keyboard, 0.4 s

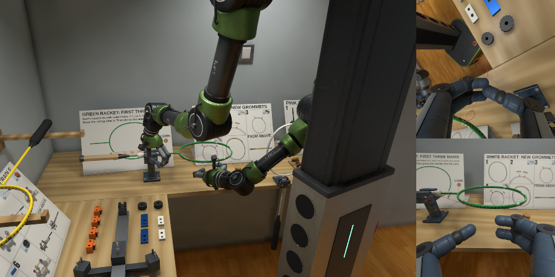R 21 650 1121, -19 24 95, 97 -10 22, 29, tips 0 -23 130, 12 22 131, -12 22 131. L -174 647 1121, 30 94 -16, -83 34 44, 0, tips 0 4 128, 12 -4 131, -12 -4 131. Base. Camera 1561, 1 42 91, 100 -3 0

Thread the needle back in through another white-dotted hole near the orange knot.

-
